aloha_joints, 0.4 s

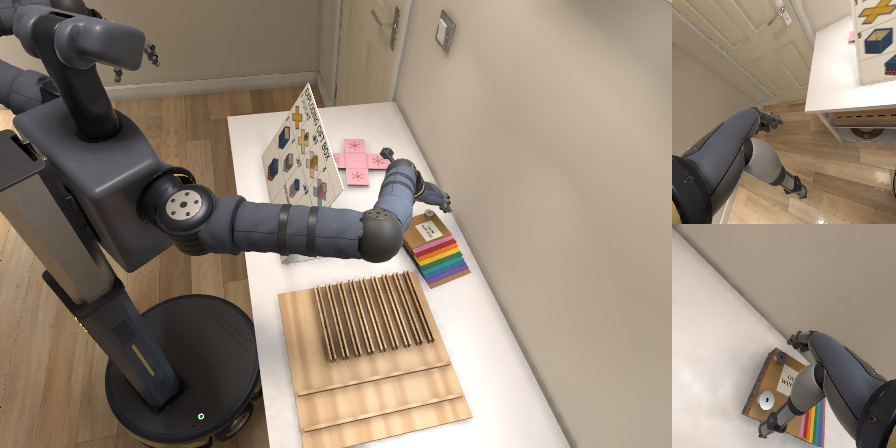R joints 101 58 -122 89 59 -50 72, 624 -411 77, 0 0 -100, 91 -41 0, 96, tips 15 -26 116, 21 114 119, 4 115 120, -12 115 117, -28 112 97. L joints 60 124 -41 142 101 -58 30, 317 374 283, 0 0 -100, -100 0 0, 96, tips 15 12 123, 21 -106 124, 4 -106 125, -13 -107 122, -28 -104 102. Torso joints 661. Base. Camera -168 -729 1002, 50 38 -78, 66 -75 6
[1.056, 2.170, -0.708, 2.479, 1.769, -1.019, 0.524, 1.00, 0.015, 0.012, 0.123, 0.021, -0.106, 0.124, 0.004, -0.106, 0.125, -0.013, -0.107, 0.122, -0.028, -0.104, 0.102, 1.769, 1.013, -2.133, 1.545, 1.024, -0.867, 1.264, 1.00, 0.015, -0.026, 0.116, 0.021, 0.114, 0.119, 0.004, 0.115, 0.120, -0.012, 0.115, 0.117, -0.028, 0.112, 0.097, 0.661, 0.000, 0.000, 0.000]

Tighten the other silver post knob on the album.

[1.056, 2.170, -0.708, 2.479, 1.769, -1.019, 0.524, 1.00, 0.015, 0.012, 0.123, 0.021, -0.106, 0.124, 0.004, -0.106, 0.125, -0.013, -0.107, 0.122, -0.028, -0.104, 0.102, 1.765, 1.012, -2.133, 1.544, 1.020, -0.865, 1.267, 1.00, 0.015, -0.020, 0.119, 0.021, 0.113, 0.120, 0.004, 0.114, 0.121, -0.012, 0.115, 0.117, -0.028, 0.112, 0.097, 0.661, 0.000, 0.000, 0.000]
